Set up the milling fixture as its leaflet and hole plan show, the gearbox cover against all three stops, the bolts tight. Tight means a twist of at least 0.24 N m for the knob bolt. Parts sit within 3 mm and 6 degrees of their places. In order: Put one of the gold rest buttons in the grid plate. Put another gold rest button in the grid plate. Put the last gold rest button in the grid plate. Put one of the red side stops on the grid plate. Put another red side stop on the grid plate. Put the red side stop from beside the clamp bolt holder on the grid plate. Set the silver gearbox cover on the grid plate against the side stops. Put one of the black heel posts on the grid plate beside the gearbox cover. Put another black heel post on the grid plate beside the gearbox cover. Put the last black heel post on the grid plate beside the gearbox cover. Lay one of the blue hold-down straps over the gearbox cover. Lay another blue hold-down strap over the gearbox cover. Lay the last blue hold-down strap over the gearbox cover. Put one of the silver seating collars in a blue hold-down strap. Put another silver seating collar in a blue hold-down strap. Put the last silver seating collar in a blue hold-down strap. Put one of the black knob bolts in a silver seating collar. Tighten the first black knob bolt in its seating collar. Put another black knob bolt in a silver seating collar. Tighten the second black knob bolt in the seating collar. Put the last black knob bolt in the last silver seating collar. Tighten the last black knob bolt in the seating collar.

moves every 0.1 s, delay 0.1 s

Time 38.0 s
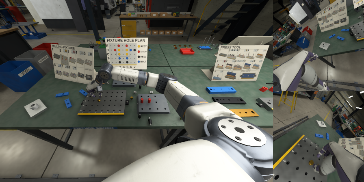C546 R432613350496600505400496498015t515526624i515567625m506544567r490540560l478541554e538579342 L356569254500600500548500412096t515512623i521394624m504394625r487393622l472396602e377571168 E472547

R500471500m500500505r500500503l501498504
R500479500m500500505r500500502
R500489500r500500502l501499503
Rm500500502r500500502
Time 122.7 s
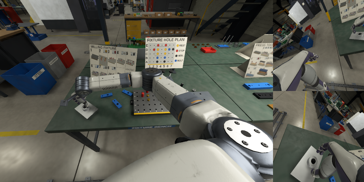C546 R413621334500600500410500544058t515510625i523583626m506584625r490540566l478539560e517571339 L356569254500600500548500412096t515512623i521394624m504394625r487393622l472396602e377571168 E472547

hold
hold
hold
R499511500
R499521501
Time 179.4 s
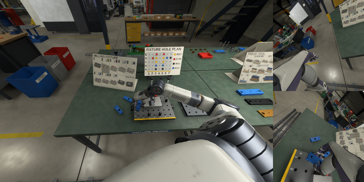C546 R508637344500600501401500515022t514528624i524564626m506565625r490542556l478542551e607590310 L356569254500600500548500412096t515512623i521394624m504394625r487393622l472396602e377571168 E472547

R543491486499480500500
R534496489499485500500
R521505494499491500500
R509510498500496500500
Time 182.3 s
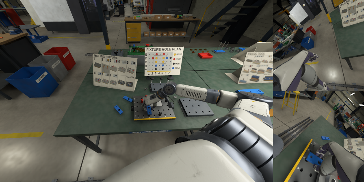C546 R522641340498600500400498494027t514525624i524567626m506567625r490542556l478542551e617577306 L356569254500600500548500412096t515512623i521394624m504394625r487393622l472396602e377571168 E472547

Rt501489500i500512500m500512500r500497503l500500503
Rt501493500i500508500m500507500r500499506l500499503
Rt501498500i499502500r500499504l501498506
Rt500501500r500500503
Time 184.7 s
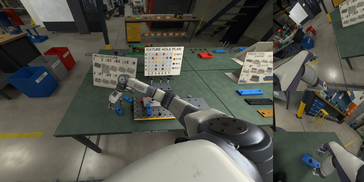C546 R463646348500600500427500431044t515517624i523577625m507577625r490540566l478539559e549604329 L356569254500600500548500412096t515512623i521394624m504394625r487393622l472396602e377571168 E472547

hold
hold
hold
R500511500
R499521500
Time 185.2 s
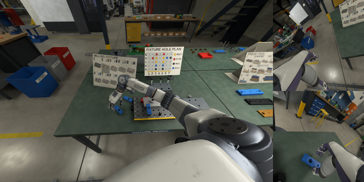C546 R463645348500600500427500432044t515517624i523577625m507577625r490540566l478539559e549604329 L356569254500600500548500412096t515512623i521394624m504394625r487393622l472396602e377571168 E472547

R499527499
R499522500
R500514500
hold
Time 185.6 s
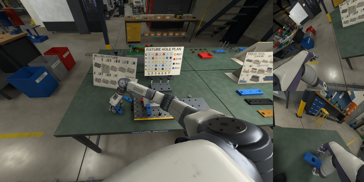C546 R463654348500600500427500432044t515517624i523577625m507577625r490540566l478539559e548606327 L356569254500600500548500412096t515512623i521394624m504394625r487393622l472396602e377571168 E472547

hold
hold
Ri501500500
Rt500512500i500488500m500489500
hold
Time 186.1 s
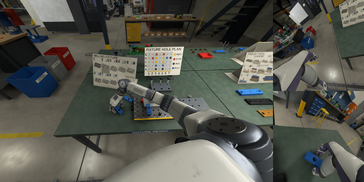C546 R462654348500600500427500432044t515517624i524576625m507577625r490540566l478539559e548606327 L356569254500600500548500412096t515512623i521394624m504394625r487393622l472396602e377571168 E472547

Rt500511500i500487500m500488500
Rt500498500m500495500
Rt500505499i500497499m499498499
Rt502519494i498491497m499493496r500501498l501500499
R501495501t503533488i498486495m499487494r500500497l501500497
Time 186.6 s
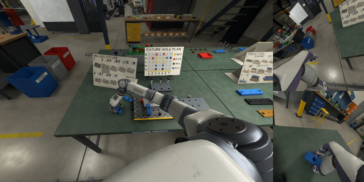C546 R462654348500600500427500432025t515525624i524565626m506565625r490540566l478539559e548606328 L356569254500600500548500412096t515512623i521394624m504394625r487393622l472396602e377571168 E472547

R501481500t504536485i498483494m499485493
R500463501i498482494m499484494r500500497
R501447500501501501500r500500497l500500498
R507445501500505501500i497482493m500484493l500500498
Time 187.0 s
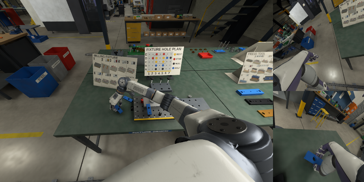C546 R463646348500600500427500432022t515528624i524565625m506565625r490540562l479540556e549603329 L356569254500600500548500412096t515512623i521394624m504394625r487393622l472396602e377571168 E472547

R517453502500512500500i497481493r500500497l500501498e525486508
R526470504499518499500
R530486505500520500500r500501497l500501498
R531496506500521500500
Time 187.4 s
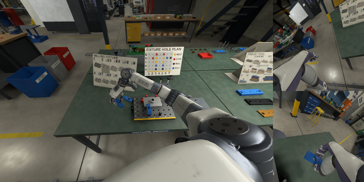C546 R468631349500600501419500442022t515528624i525564625m507565625r490540559l479540554e557600332 L356569254500600500548500412096t515512623i521394624m504394625r487393622l472396602e377572168 E472547

R530499505500521500500
R529499505500521500500r500501499l500501498
R530500505500521500500
R530500505500521500500
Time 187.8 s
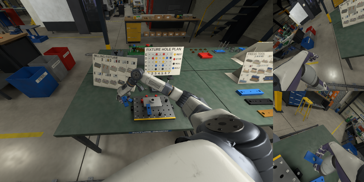C546 R479630351500600501406500467022t515528624i525564625m507565625r490541557l478541552e572600328 L356569254500600500548500412096t515512623i521394624m504394625r487393622l472396602e377572168 E472547

R531500505499522500500r499501499
R531499505500522500500
R531500505500522500500
R530499505500521500500
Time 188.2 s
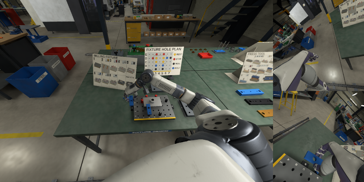C546 R492630353500600501400500499022t515528624i525564625m507565625r490542556l478542551e590597321 L356569254500600500548500412096t515512623i521394624m504394625r487393622l472396602e377572168 E472547

R530500505500521500500
R530499506500521499500
R531500505500522499500
R530499505500522500500
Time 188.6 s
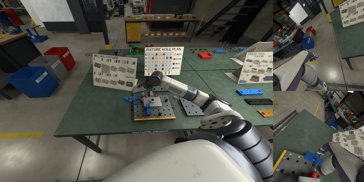C546 R502630355500600500403500523022t515528624i525564625m507565625r490542556l478542551e599594316 L356569254500600500548500412096t515512623i521394624m504394625r487393622l472396602e377572168 E472547

R531500505500522500500
R530499505500521500500
R530499505500521500500
R530499505500521500500
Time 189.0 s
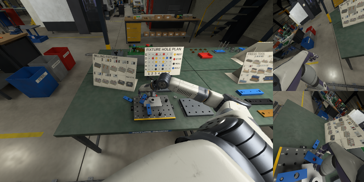C546 R514630358500600500413500550022t515528624i525564625m507565625r490542556l478542551e609587310 L356569254500600500548500412096t515512623i521394624m504394625r487393622l472396602e377572168 E472547

R530500505500521500500
R531500505500522499500t505534486i496481493m498483492r500501500
R531500505500522499500
R531499505500522500500
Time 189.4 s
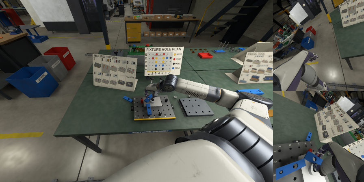C546 R526630360500600500431500572022t515528624i524564625m507565625r490542556l478542551e617577306 L356569254500600500548500412096t515512623i521394624m504394625r487393622l472396602e377572168 E472547

R531499505500522500500e511468494
R529499505500521500500e509479492
R529500505500521500500e506505485
R530500505500522500500e506520479
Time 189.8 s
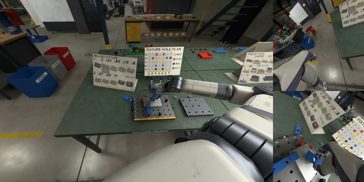C546 R537630362500600500454500589022t516528624i523565625m505564624r490543556l478542551e622566303 L356569254500600500548500412096t515512623i521394624m504394625r487393622l472396602e377572168 E472547

R531500505500522500500
R530502505500521499500
R526509504500518499500
R519515503500514499500
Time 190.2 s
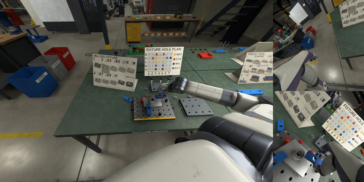C546 R548631364500600500480500598022t516528624i523565625m505564624r490543556l478542551e623574295 L356569254500600500548500412096t515512623i521394624m504394625r487393622l472396602e377572168 E472547

R510519502
R503516501
R500509500500500500500t503534486m500485493
hold
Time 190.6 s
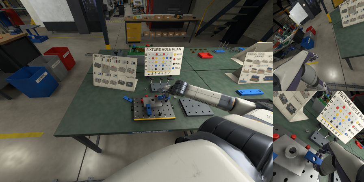C546 R554637365501600500493500600022t516528624i523565625m505564624r490543556l478542551e623578293 L356569254500600500548500412096t515512623i521394624m504394625r487393622l472396602e377572168 E472547

hold
hold
hold
R500501500500498502500
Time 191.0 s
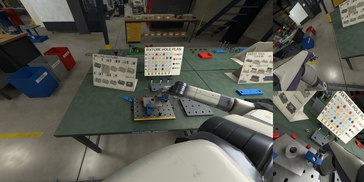C546 R553638365501600500493500600022t516528624i523565625m506564625r490543556l478542551e623579293 L356569254500600500548500412096t515512623i521394624m504394625r487393622l472396602e377572168 E472547

R500501500500497504500
R501502499500497504500
R501501499t502534486
R500503500e501499499
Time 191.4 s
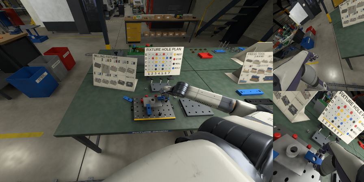C546 R554638365496600500490500599022t515528624i523565625m506564625r490543556l478542551e624580290 L356569254500600500548500412096t515512623i521394624m504394625r487393622l472396602e377572168 E472547

R499505500e500500501
R499506500e500500501
R500505500e500501500
hold
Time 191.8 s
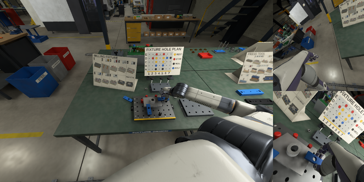C546 R553641365496600500490500599022t514528624i523565625m506565625r490543556l478542551e624580290 L356569254500600500548500412096t515512623i521394624m504394625r487393622l472396602e377572168 E472547

hold
hold
R500500500t502526491i499485495m500488495
Rt500509498i500495499m500496499
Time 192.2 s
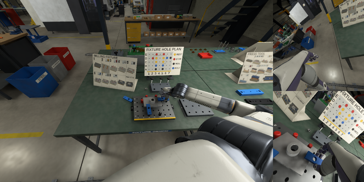C546 R554641365496600500490500599022t514528624i523565625m506565625r490543556l478542551e624580290 L356569254500600500548500412096t515512623i521394624m504394625r487393622l472396602e377572168 E472547

Rt500499500i500501500m500501500
Rt500497500i499504500m500503500
Rt500496500i499505500m500505500
Rt501490500i500511500m500512500r500498503l500498504
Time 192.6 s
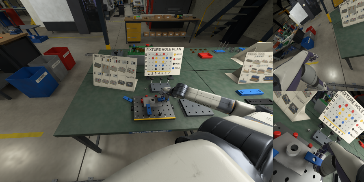C546 R554641365496600500490500599027t514525624i523567625m506567625r490543556l478542551e624580290 L356569254500600500548500412096t515512623i521394624m504394625r487393622l472396602e377572168 E472547

Ri500509500m500508500r500497504l500499503
Rt501495500i501506500r500498506l501498506
hold
Rl500500503
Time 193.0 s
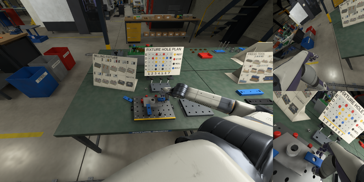C546 R554641365496600500490500599045t515517624i524576626m506576625r490540562l479539556e624580290 L356569254500600500548500412096t515512623i521394624m504394625r487393622l472396602e377572168 E472547

Rr500500502l500500502
Rr500500502l500500502
R499498500r500500502
R498486500500501500500r500500502
R494474501l501500501e501489507
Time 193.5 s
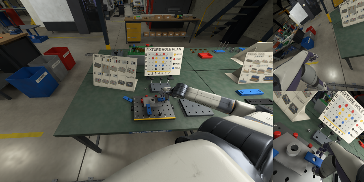C546 R553639365496600500490500599044t515517624i524576626m506576625r490540565l478539559e624579291 L356569254500600500548500412096t515512623i521394624m504394625r487393622l472396602e377572168 E472547

R487473502500503500500e500478519
R480480503500505500500e495473531
R478487504500506500500e491485530
R478488504500506500500e485510522
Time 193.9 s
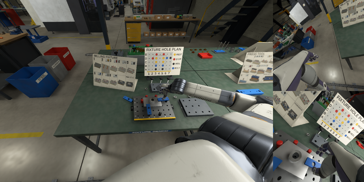C546 R548632366496600500494499600044t515517624i524576626m506576625r490540566l479539560e623573297 L356570254500600500548500412096t515512623i521394624m504394625r487393622l472396602e377572168 E472547

R474491504500507500500e475543516
R464495505500509499500e460569517
R456499506499510499500e447571523
R447500508499512499500
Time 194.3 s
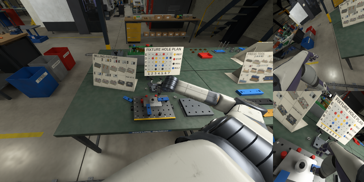C546 R537629368497600500505500600044t515517624i524576626m506576625r490540566l479539560e614585304 L356569254500600500548500412096t515512623i521394624m504394625r487393622l472396602e376571169 E472547

R441500510499514499500
R437500509500515499500
R436499509500516499500
R436500509500516499500
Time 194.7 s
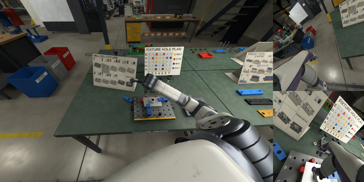C546 R512629371498600500526501597044t515517624i524576626m506576625r490540566l479539560e580608318 L356569254500600500548500412096t515512623i521394624m504394625r487393622l472396602e377571168 E472547

R436500509500516499500
R438504509500515499500
R439510509500515499500
R452524507500511499500
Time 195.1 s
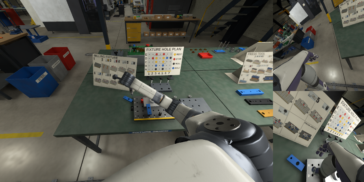C546 R491629373499600500543501590044t515517624i524576626m506576625r490540566l479539560e556611323 L356569254500600500548500412096t515512623i521394624m504394625r487393622l472396602e377571168 E472547

R469537504500507499500
R486541502500504500500
R496533501
R500520500
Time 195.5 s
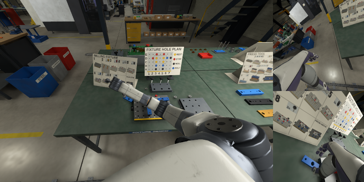C546 R479643375500600499552501586044t515517624i524576626m506576625r490540566l479539560e540614320 L356569254500600500548500412096t515512623i521394624m504394625r487393622l472396602e377571168 E472547

hold
hold
hold
hold
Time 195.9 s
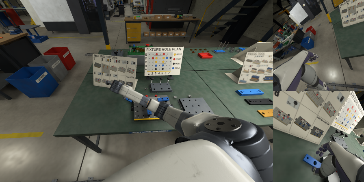C546 R479645375500600499552500586044t515517624i524576626m506576625r490540566l479539560e541615319 L356569254500600500548500412096t515512623i521394624m504394625r487393622l472396602e377571168 E472547

hold
R501511501
R500521502501500500500
R500526501
R500522500
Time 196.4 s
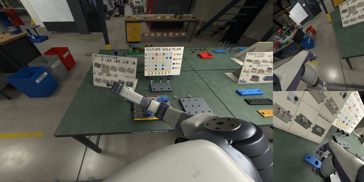C546 R479650375500600500552500586044t515517624i524576626m506576625r490540566l479539560e541615318 L356569254500600500548500412096t515512623i521394624m504394625r487393622l472396602e377571168 E472547

R500514500
hold
hold
hold
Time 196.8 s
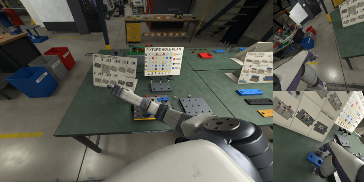C546 R479655375500600500552500586044t515517624i524577626m506576625r490540566l479539560e541617317 L356569254500600500548500412096t515512623i521394624m504394625r487393622l472396602e377571168 E472547

hold
Rt500512500i500488500m500489500
hold
Rt500512500i500487500m500489500
Rt500509500
Rt501505499i499496499m500498499
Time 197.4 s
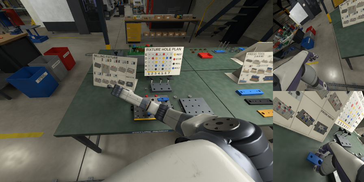C546 R479654376500600500552500586025t514526625i524565626m506566626r490540566l479539560e541617317 L356569254500600500548500412096t515512623i521394624m504394625r487393622l472396602e377571168 E472547

Rt502519494i498490496m500492496r500500498l500500498
R501495500t504531487i498484494m500486493r500500497
R501481500t505535485i498482493m499484493l501500497
R501461501500499500500t504535485i497481493m499483493r500500497
R501446499500498500500r500500497l501500498e501485516
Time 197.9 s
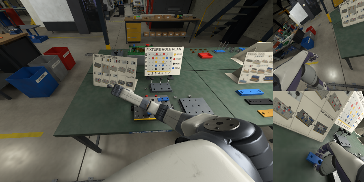C546 R479650375500600500552500586022t515528624i524565625m506565625r490540563l479539557e541616318 L356569254500600500548500412096t515512623i521394624m504394625r487393622l472396602e377571168 E472547

R506443496500494500500l500500498
R513454492500487500500r500500497l500500498
R519472490500482500500
R522487489500479499500r500501497l500501498
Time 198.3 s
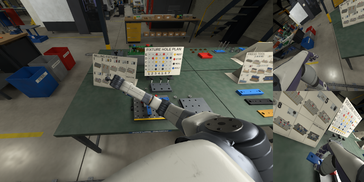C546 R482633374500600500545500590022t514528624i523565625m506565625r490540560l479539555e544612322 L356569254500600500548500412096t515512623i521394624m504394625r487393622l472396602e377571168 E472547

R523496488500478499500
R522499488500478500500
R522500487499478500500r500501498l500501498
R521500487499478500500
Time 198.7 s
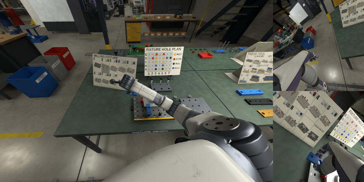C546 R490630370500600501517499598022t514528624i523565625m506565625r490541558l479540553e560612321 L356569254500600500548500412096t515512623i521394624m504394625r487393622l472396602e377571168 E472547

R522499487500478500500e548489492
R522499488500478500500r500501499l500501499
R523499488500478500500
R522500488499478500500
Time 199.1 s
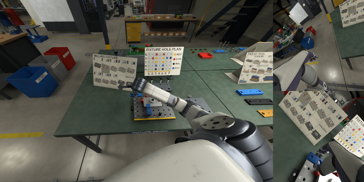C546 R499630364500600500485500599022t514528624i523565625m506565625r490542556l478542551e581607318 L356569254500600500548500412096t515512623i521394624m504394625r487393622l472396602e377572168 E472547

R522500487499478500500
R522499488500478500500
R522499488500478501500
R522499488500478501500
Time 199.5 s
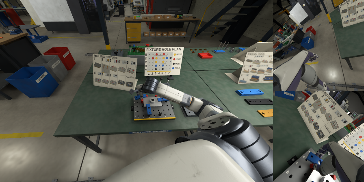C546 R508630360501600500457500590022t514528624i523565625m506565625r490542556l478542551e599598313 L356570254500600500548500412096t515512623i521394624m504394625r487393622l472396602e377572168 E472547

R522499488499478500500
R522499488500478500500
R522499488500478500500
R522500487500478500500
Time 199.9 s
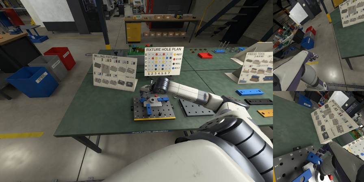C546 R515630356500600500435500576022t514528624i523565625m506565625r490542556l478542551e609587310 L356570254500600500548500412096t515512623i521394624m504394625r487393622l472396602e377572168 E472547

R523500488499478500500
R523500487499478500500
R522499488500478500500
R522499488500478500500
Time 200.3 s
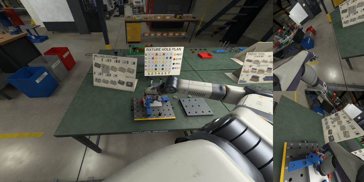C546 R525630351501600500414500551022t514528624i523565625m506565625r490542556l478542551e620561307 L356570254500600500548500412096t515512623i521394624m504394625r487393622l472396602e377572168 E472547

R522500488500478500500
R522500488499478500500
R522500488500478500500
R522499488500478500500
